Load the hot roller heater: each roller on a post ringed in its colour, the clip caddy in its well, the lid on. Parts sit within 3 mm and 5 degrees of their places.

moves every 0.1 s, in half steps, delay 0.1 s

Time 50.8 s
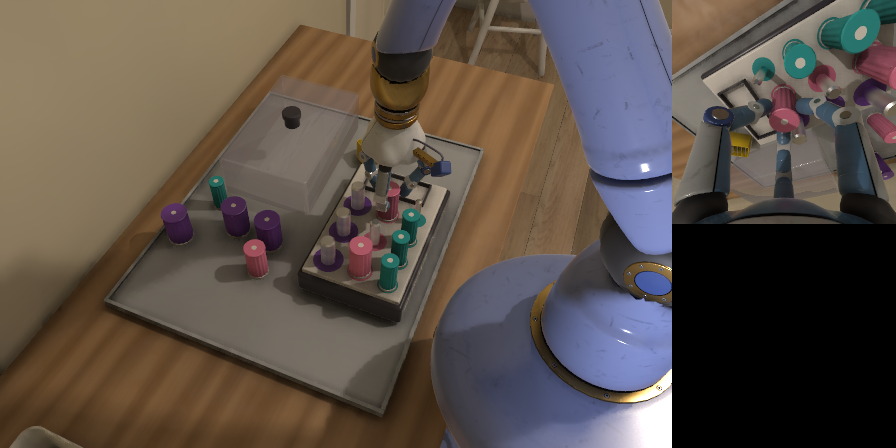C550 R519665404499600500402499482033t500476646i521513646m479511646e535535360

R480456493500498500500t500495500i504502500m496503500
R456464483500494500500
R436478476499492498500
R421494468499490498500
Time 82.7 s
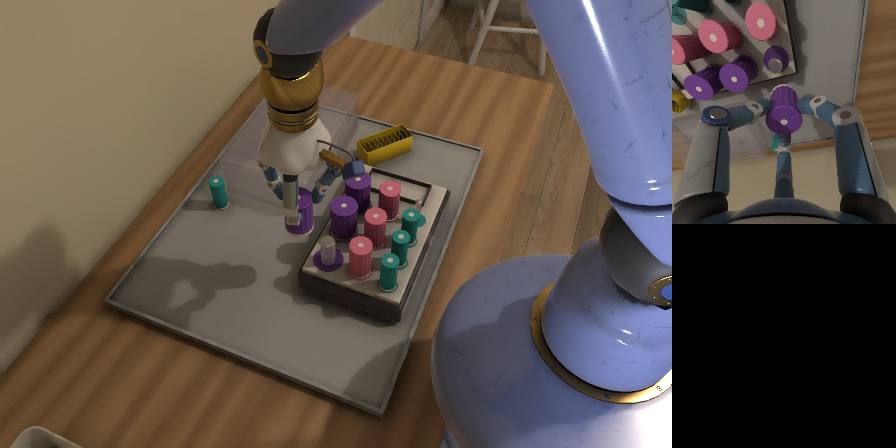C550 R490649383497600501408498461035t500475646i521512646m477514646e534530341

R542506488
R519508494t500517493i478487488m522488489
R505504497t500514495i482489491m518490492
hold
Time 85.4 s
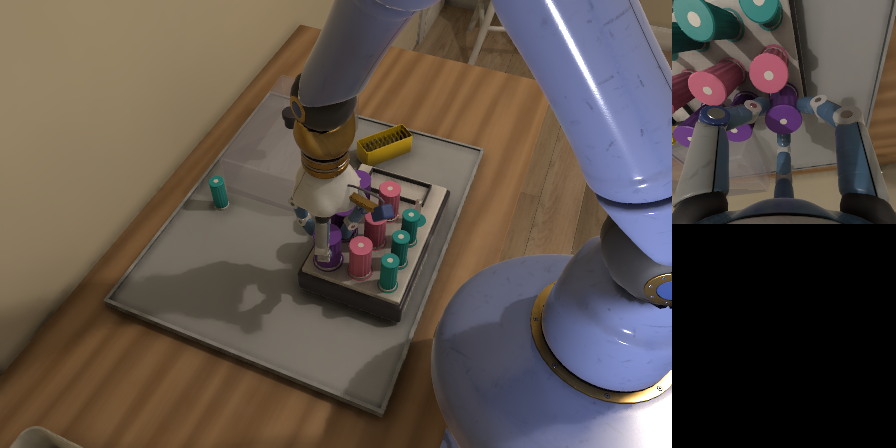C550 R495666381499600500408499461039t500472646i523512647m476514646e526536346

R499472503t500498500i502501500m498501500
R489462509500502500500t500494500i506503500m495503500
R477460520500506500500t500495500i505504500m496502500
R453470540500512500500
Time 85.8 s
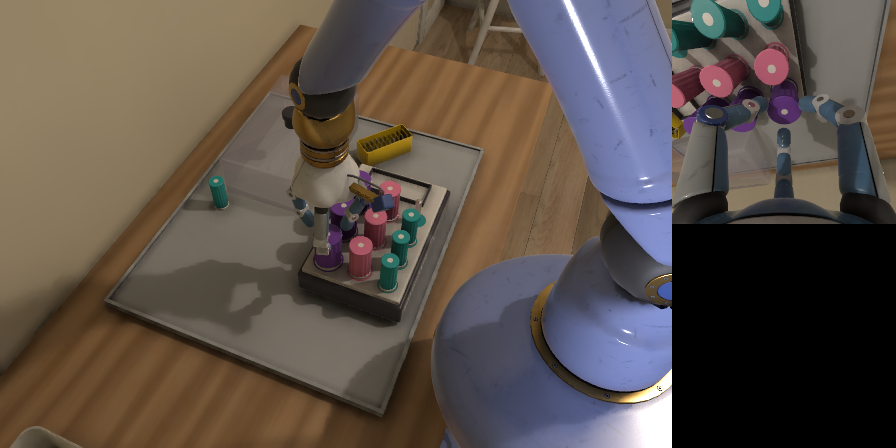C550 R494660382499600500407499463046t500469646i527514647m473516646e529534344

R434486555500518500500
R423502563500520500500e443548520
R420512567500520500500
R419514565500520500500
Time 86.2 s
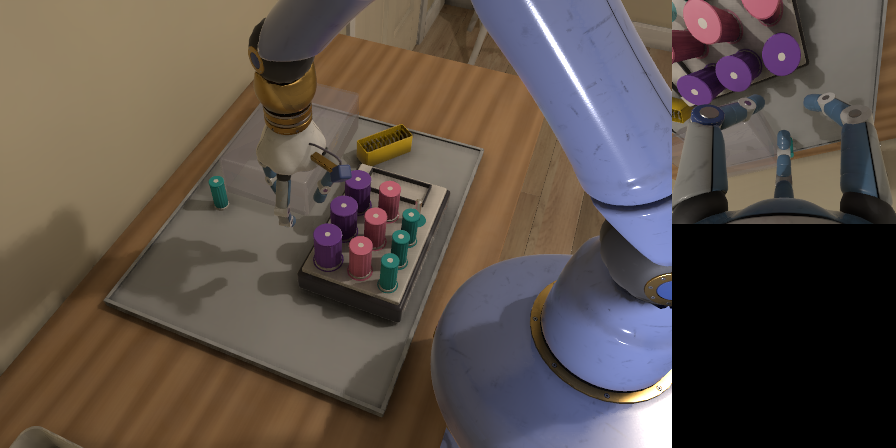C550 R480658394500600500403500475051t500467646i529517647m471517646e518543348

R418514563501520502500
R418516563502520504500
R421518564501520502500
R423522563501520502500
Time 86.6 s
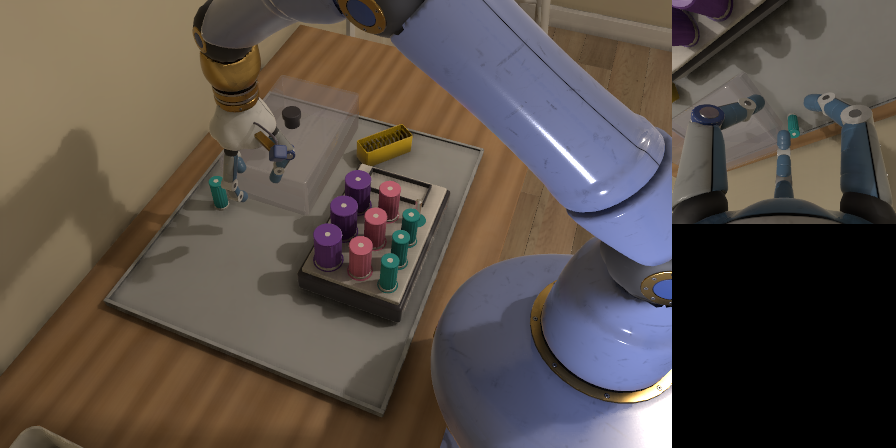C550 R462661408500600500401500490051t500467646i529517647m471517646e508559357

R428528560502518504500
R447532541502514504500
R469532522
R486520508
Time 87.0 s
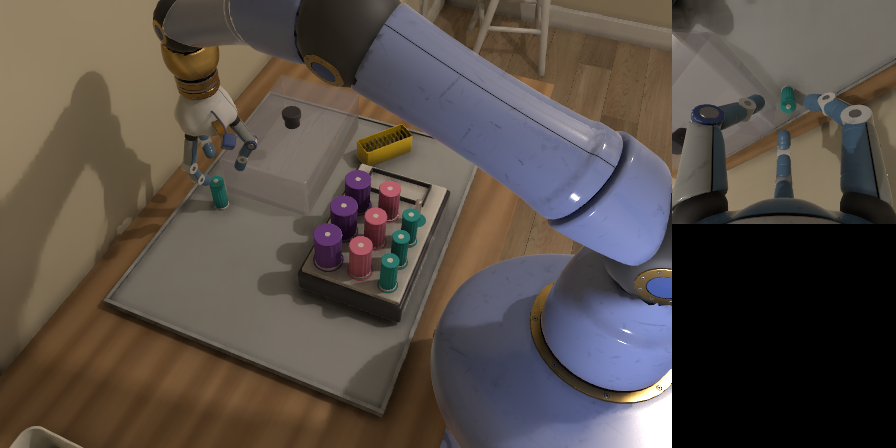C550 R449667419500600500400500502051t500467646i529517647m471517646e503576365

R495510503501502502500
hold
hold
hold
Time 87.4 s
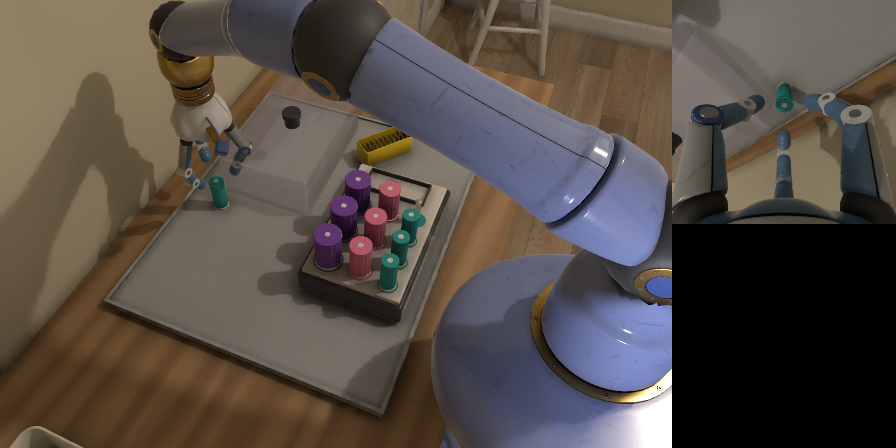C550 R448669420500600501400500503051t500467646i529517647m471517646e503577366

hold
R501506502t500504500i496497500m503498500
R500514504
R499528503t500504501i496497500m503498501
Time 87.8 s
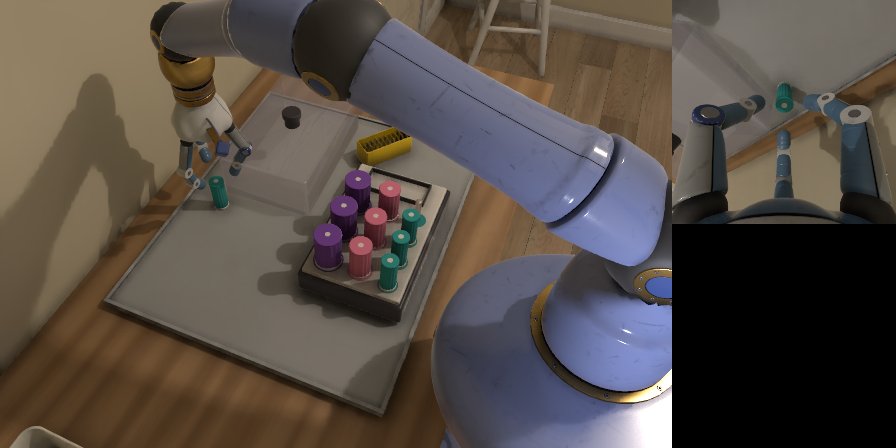C550 R448670420500600501400500503046t500469646i527515647m473515646e502578366

R500536500t500501500i498499499m501500500
R499534498t500506498i492496497m507496498
R500526500t500501500i499500500m502499500
R502514499
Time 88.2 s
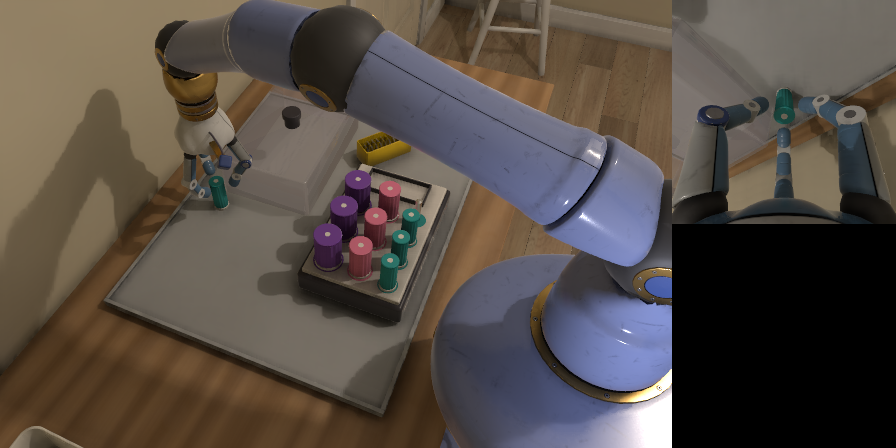C550 R448677420500600501400500503036t500474646i522513645m477513645e502582367

hold
hold
hold
R499502503t500503500i498499500m502499500
Rt500505500i496498500m504498500
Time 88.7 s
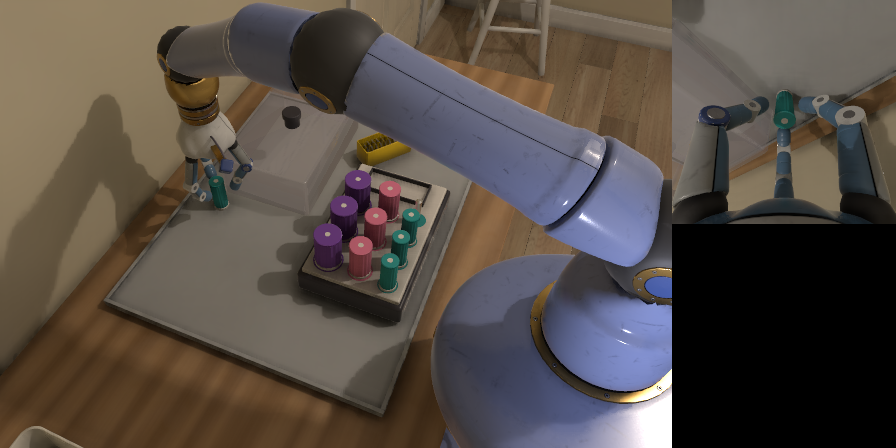C550 R448678420500600501400500503040t500472647i524514646m476514646e502582367

R498502501t500505500
R500502500t500505500i496498500m504498500
Rt500505500i496497500m504498500
R501500502t500505500i496497500m504498500
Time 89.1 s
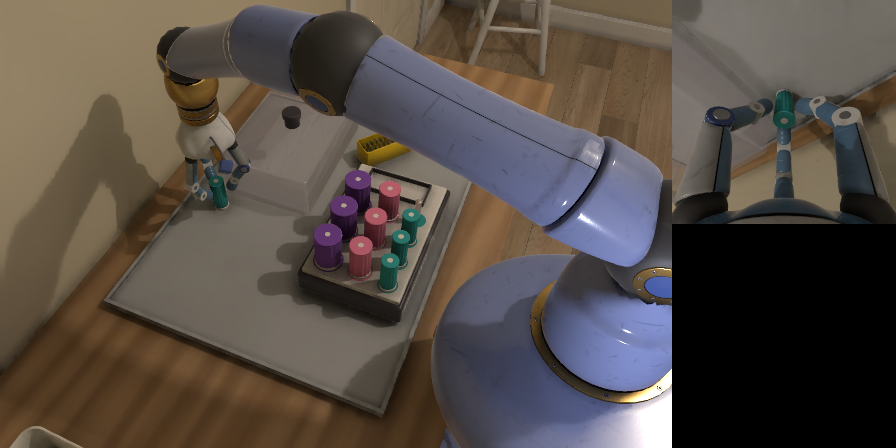C550 R448679420500600501400500503030t500478647i520512646m480512647e501583367

R499496503t500505500i496497500m504498500
R498494501t500505500i496498500m504497500
R500484500t500504498i495498498m504497498e498494492
R502472499t500511494i485492492m514491492
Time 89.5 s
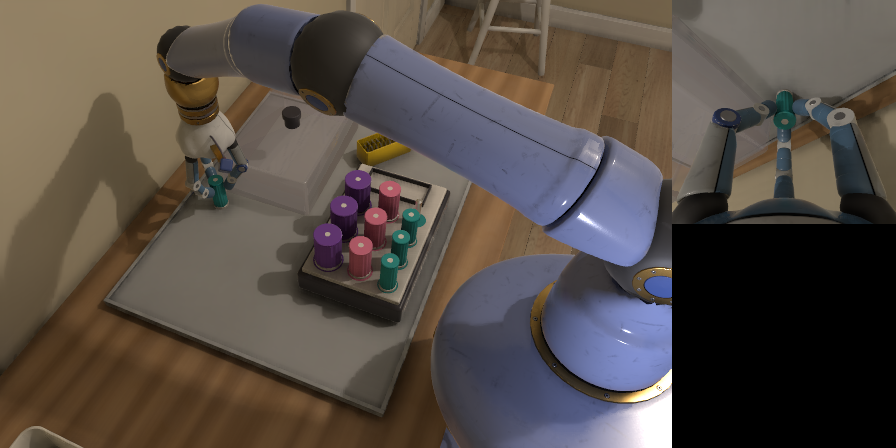C550 R448678420500600501400500503023t500482647i517510647m483510647e501582367

R500460500t500518489i476486484m523486484
R501456502t500521488i474485482m526485482
R501470502t500520489i475485483m525486483
Rm524486484
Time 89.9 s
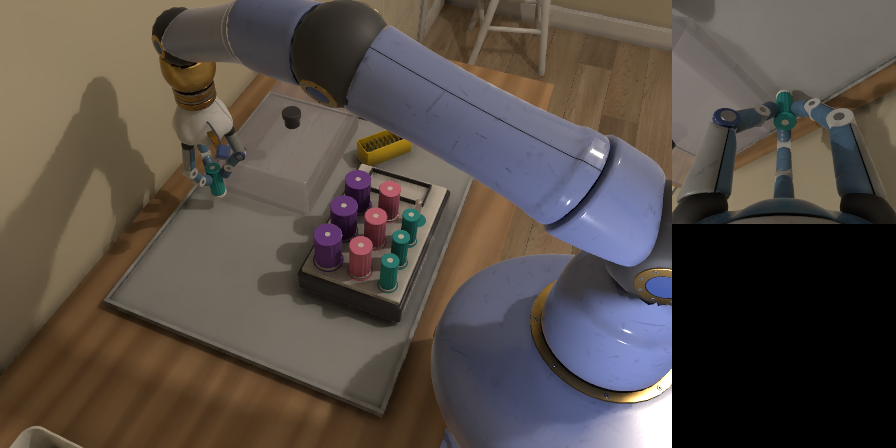C550 R448670421499600501400499503019t500484646i516509646m485509646e502578366

hold
Rm524485484
R500498500
R502486499
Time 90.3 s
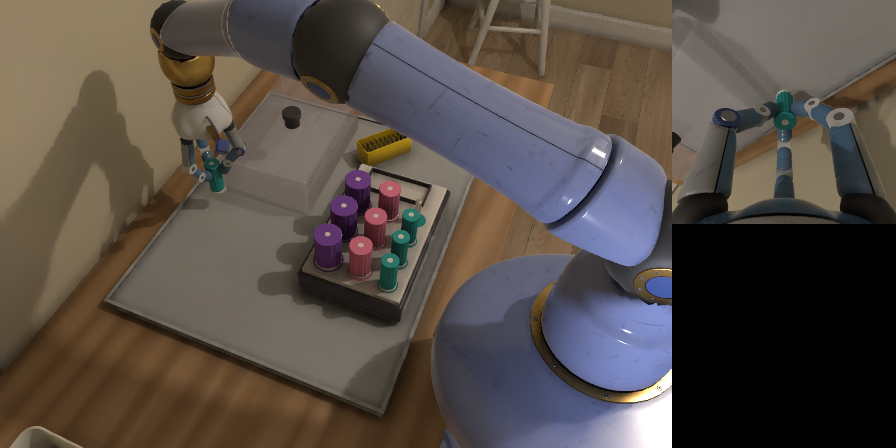C550 R448669421500600501400500503019t500484646i516509646m485510646e502578366

R508470498
R523452492500504500500
R542442486500508500500
R564444483500512500500
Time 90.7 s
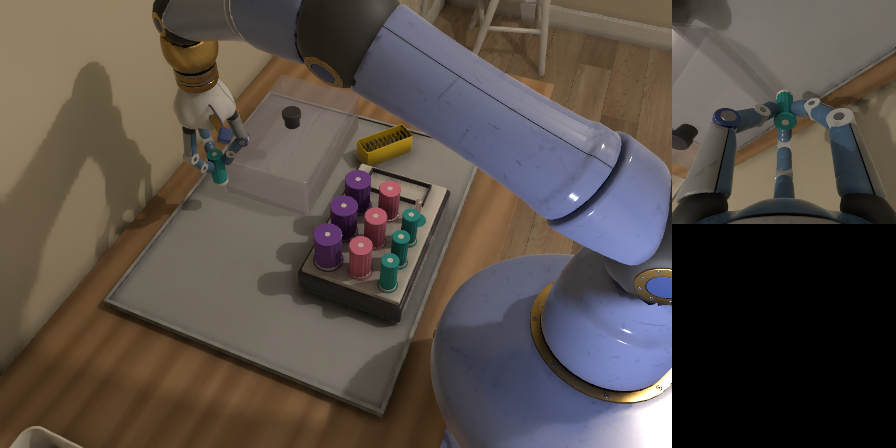C550 R453660419499600501400499506019t500484646i516509646m485510646e505568363

R582454482499516498500
R595468482499518498500
R603478480499520498500e542432468
R606484476499520498500e542438468
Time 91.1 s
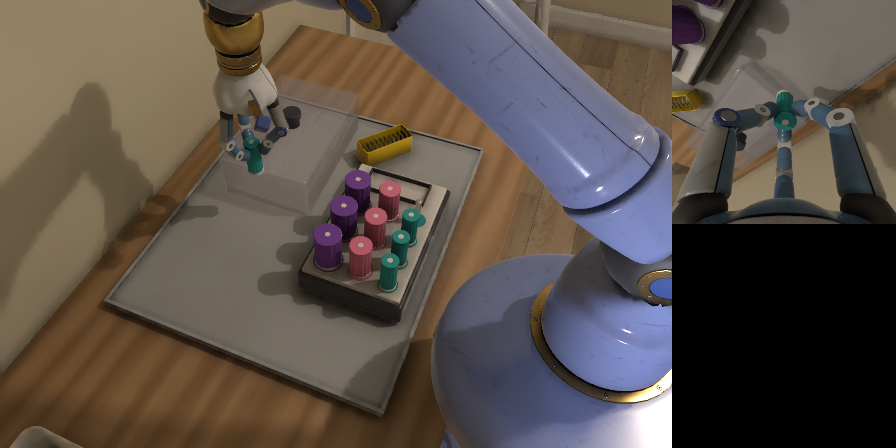C550 R472653415499600501402498519019t500484646i516509646m485510646e514551356

R602486473499520498500e545444473
R604484477499522498500e549446477
R607482479499522498500e551450481
R608480477499520498500t500519490i474487483e555452479
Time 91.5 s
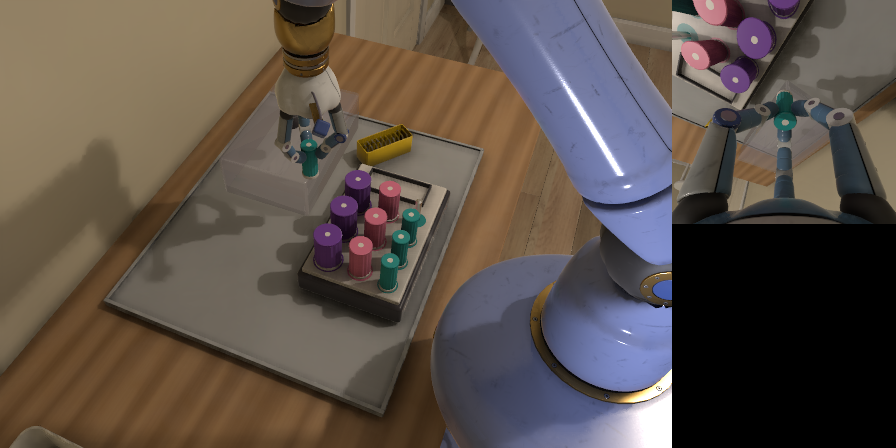C550 R495649410498600501406498533019t500484646i516509646m485510646e525538351

R607480475498520496500
R608482477498522496500
R607488479499520498500
R599498480499518498500
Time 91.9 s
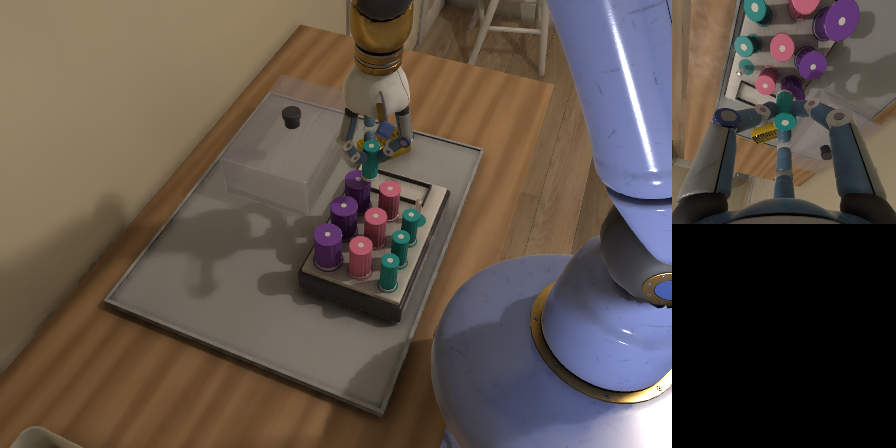C550 R518646405498600501412498547019t500484646i516509646m485509646e539529347

R582510480499516498500
R556522485499512498500
R532528492
R514520497
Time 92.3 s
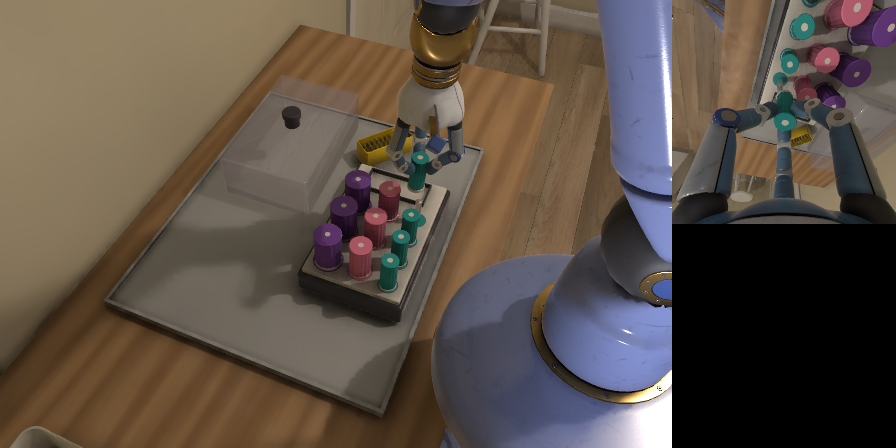C550 R531650402499600501416498555019t500484646i516509646m484509646e544527348

R504510498
R502502499501502497500
hold
R500500500500500500500
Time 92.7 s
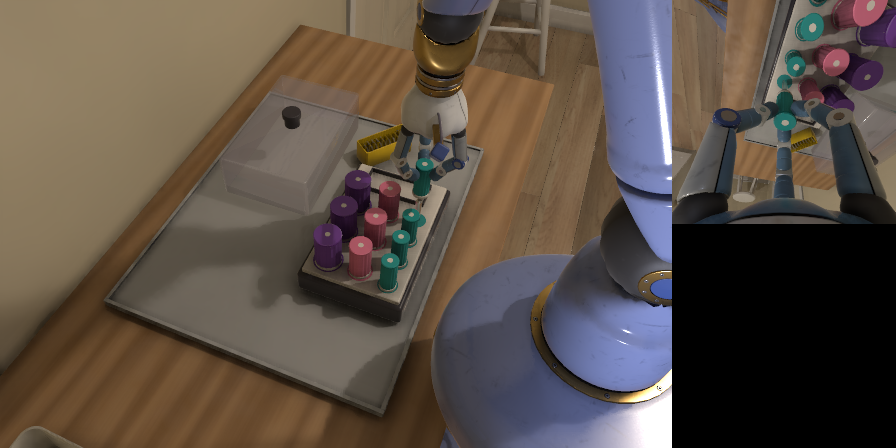C550 R531651402500600501417499555019t500484646i516509646m484509646e543527348

hold
hold
R498508496
R497518495
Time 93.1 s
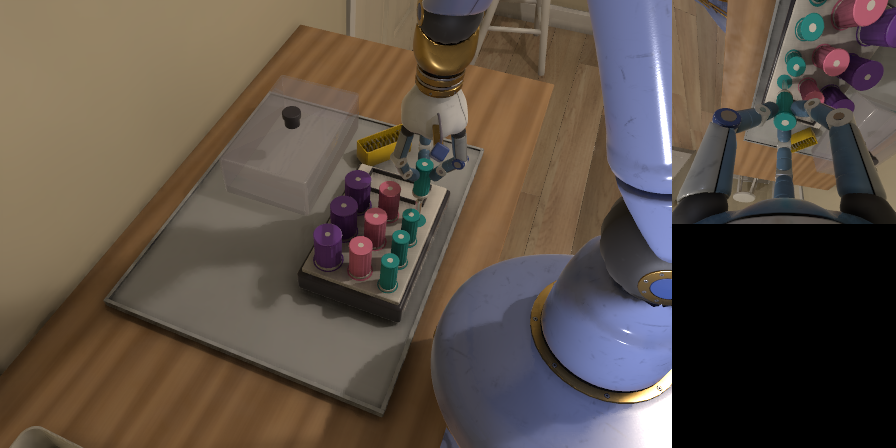C550 R531652401500600501417499555019t500484646i516509646m484509646e542528348

R501522497
R503526501
R501536502
R498544501
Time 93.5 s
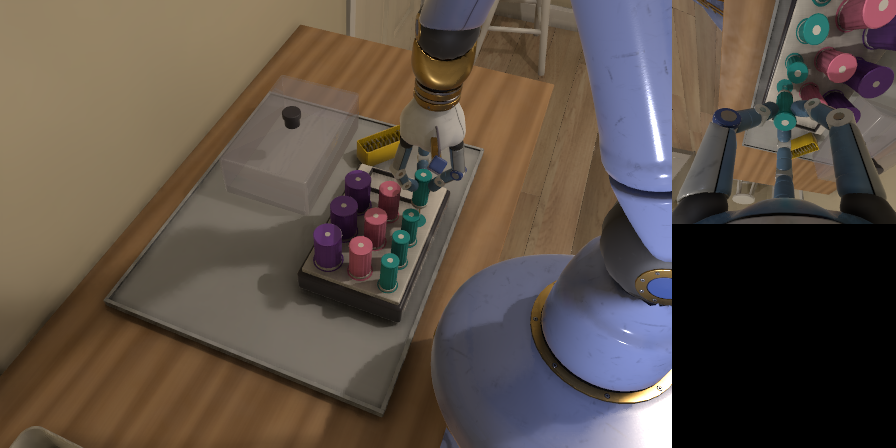C550 R531658401500600501416499555019t500484646i516509646m484509646e539530352

R499542498
R503534496e481518520
R503524496
R499514498
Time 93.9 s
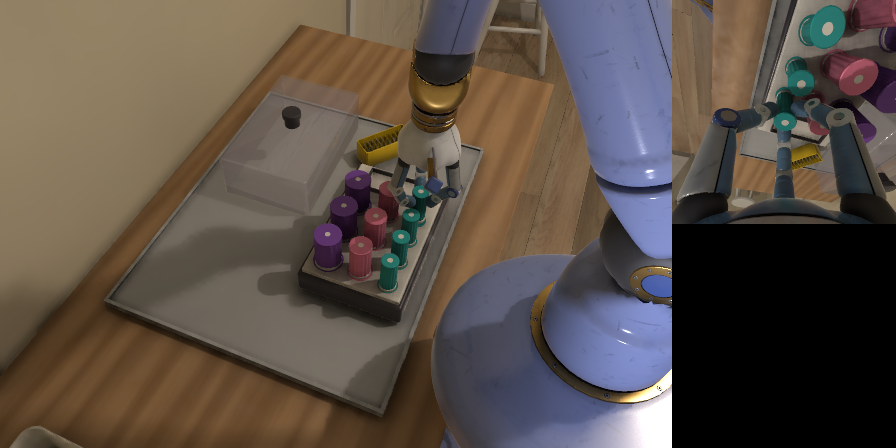C550 R531666401500600501417499555019t500484646i516509646m484509646e535534357

R500506500
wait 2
R499502498t500510495i486493493m513492493
R499504498t500501500i499500500m501500500
R499502498t500499500i501500500m499500500
R499498498t500498500i501501500m499501500
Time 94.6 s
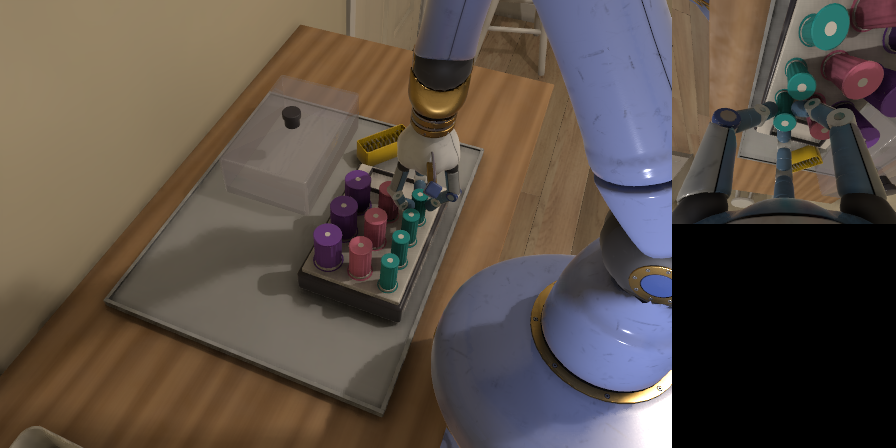C550 R531667401500600501417499555022t500483646i517510646m483510646e534534357

R500486500t500498500i502501500m499500500
R500474500t500498500i502501500m499501500
R500466500t500494500i504502500m496502500
R498464501
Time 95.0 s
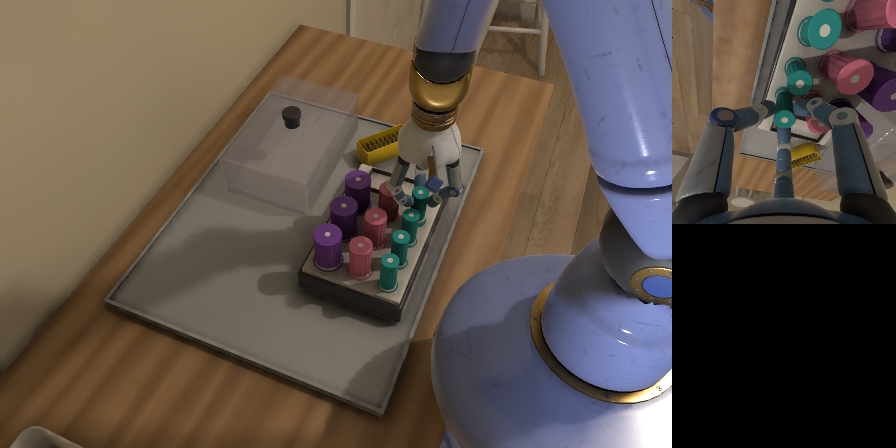C550 R531662401499600501417499555027t500479646i519511646m481511646e537532354

R497472499
R499486498t500498500m499500500
R500494500
hold
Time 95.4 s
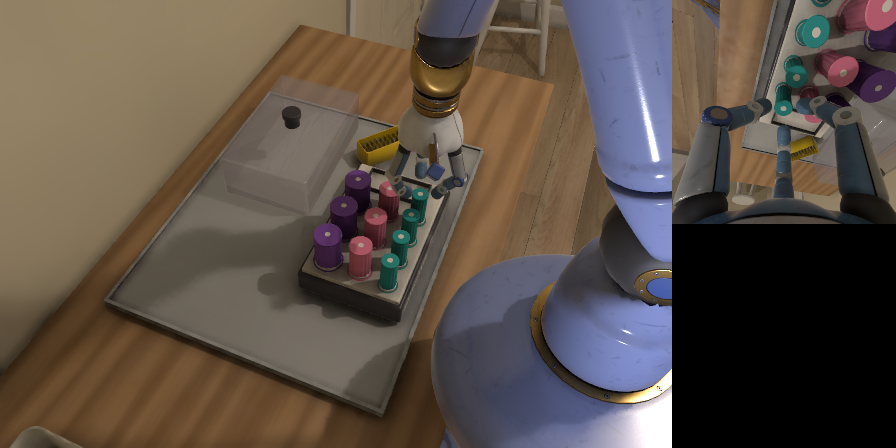C550 R531658400499600501417499555034t500475646i521512646m478513646e539530351

hold
hold
R501494511500504500500t500494500i506503500m495503500
R500490525500508500500t500488500i511506500m490506500
R493496554500516500500t500483500i515509500m486509500
